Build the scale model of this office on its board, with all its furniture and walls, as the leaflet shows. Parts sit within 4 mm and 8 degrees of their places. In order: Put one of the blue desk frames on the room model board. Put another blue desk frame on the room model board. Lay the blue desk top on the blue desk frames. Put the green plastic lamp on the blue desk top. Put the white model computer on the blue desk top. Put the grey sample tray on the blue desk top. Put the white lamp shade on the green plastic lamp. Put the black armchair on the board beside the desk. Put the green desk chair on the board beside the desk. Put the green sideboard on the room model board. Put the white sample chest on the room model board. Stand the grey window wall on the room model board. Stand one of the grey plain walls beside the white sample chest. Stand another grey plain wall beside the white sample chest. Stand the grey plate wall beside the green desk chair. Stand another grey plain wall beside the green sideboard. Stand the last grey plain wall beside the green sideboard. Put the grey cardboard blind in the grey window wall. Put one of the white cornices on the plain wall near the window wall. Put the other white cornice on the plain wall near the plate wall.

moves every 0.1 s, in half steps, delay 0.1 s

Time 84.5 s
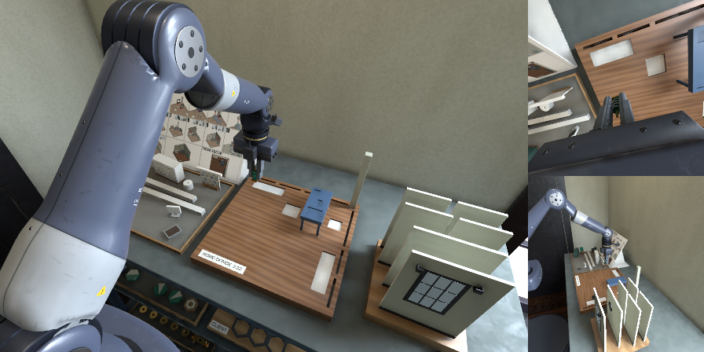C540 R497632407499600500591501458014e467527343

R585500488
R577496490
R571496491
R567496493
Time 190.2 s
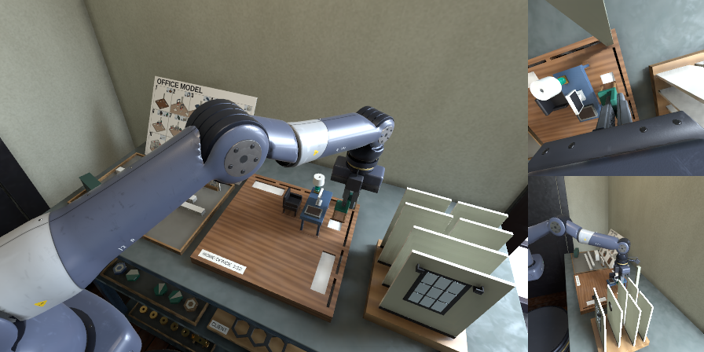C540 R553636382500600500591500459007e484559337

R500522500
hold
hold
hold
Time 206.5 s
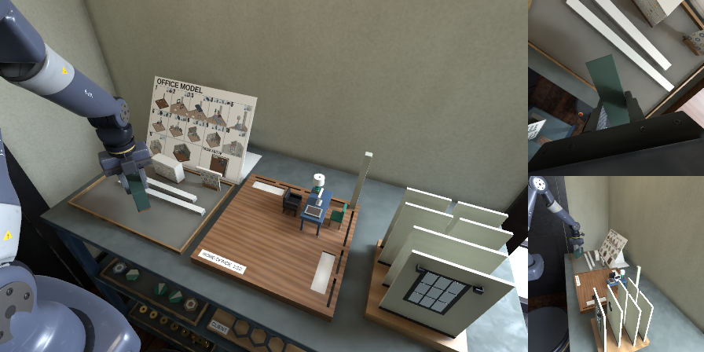C540 R419633392500600501589500545034e414507341

R597498459498520500500
R597498457500522500500
R595498457500522498500
R595498457500522498500
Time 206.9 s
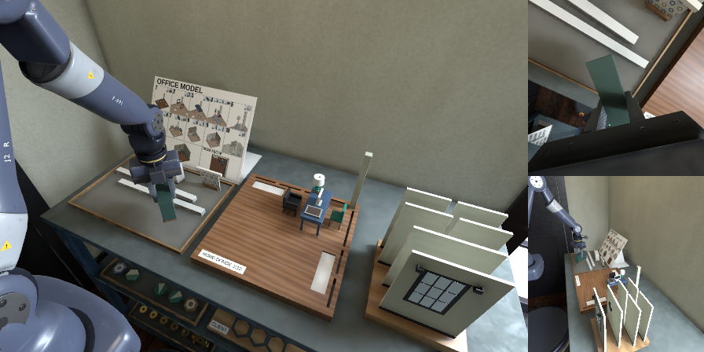C540 R437633384499600500595501531034e425505336

R597498459500522498500
R599496459500522500500
R599494459500522500500
R601496459500522498500
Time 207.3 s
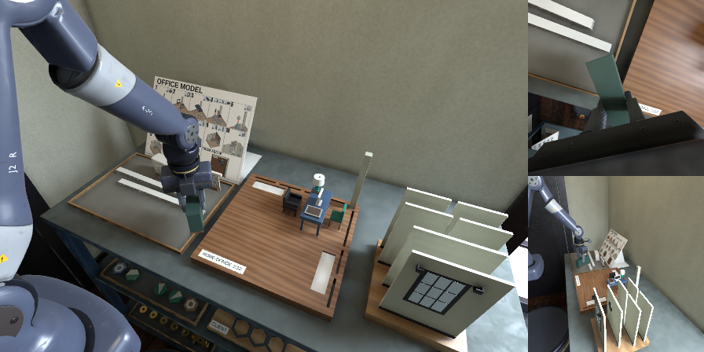C540 R461632373499600501599501513034e436505331

R601500461500522498500
R601504461500522498500
R601504463500522498500
R597500463498520500500
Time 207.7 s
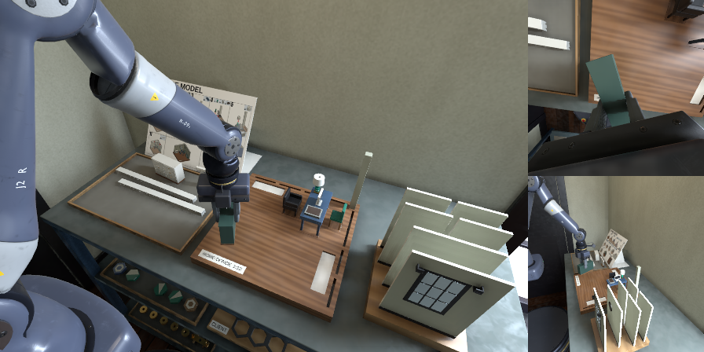C540 R481633365500600501600500498034e447508327

R597498463498520500500
R599498459500522498500
R600496455500522498500
R599494457500522498500
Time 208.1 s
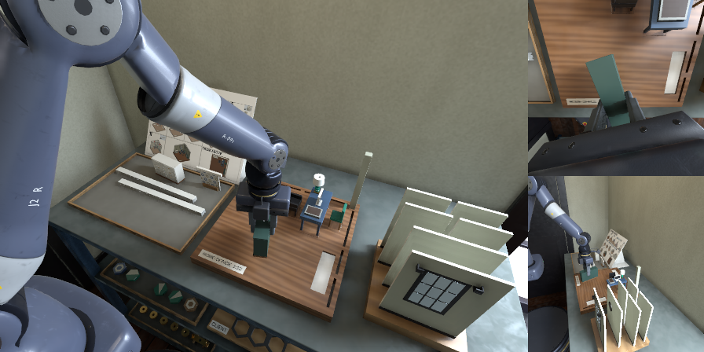C540 R503633357500600501598500482034e458512322

R597494461500522498500
R595496461500522500500
R591500463500520500500
R574518469500518498500
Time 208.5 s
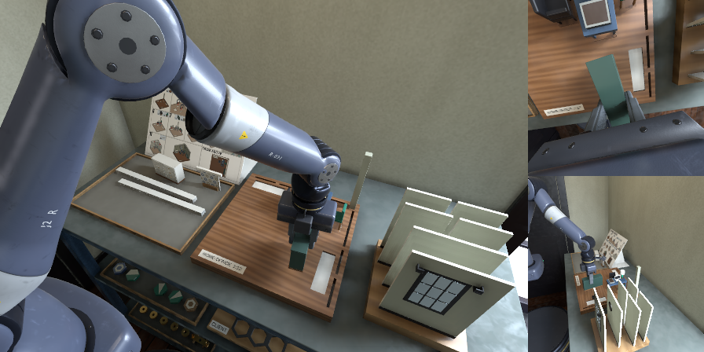C540 R524632347500600501594501465034e469519318

R554536480500512498500
R529542488500506498500
R508538495
R500520498
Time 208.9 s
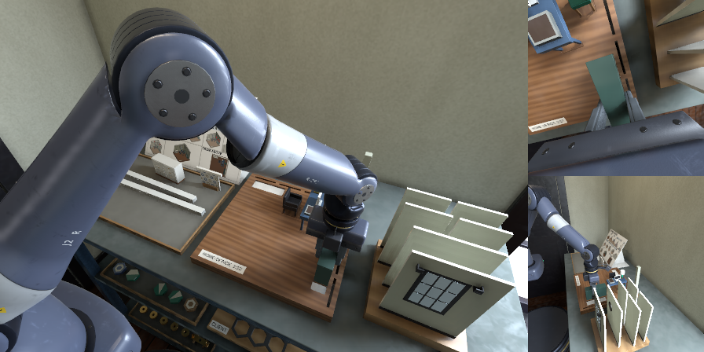C540 R534640343500600501591500458034e476526318

R498506500
hold
hold
hold
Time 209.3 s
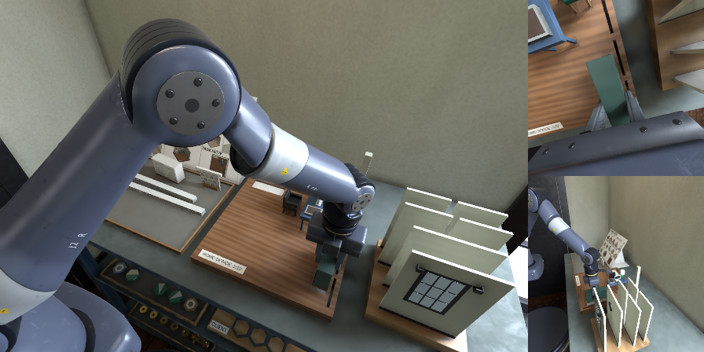C540 R534642343501600501591500458034e476527318

hold
hold
R496498500
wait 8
R498506500
R496512502
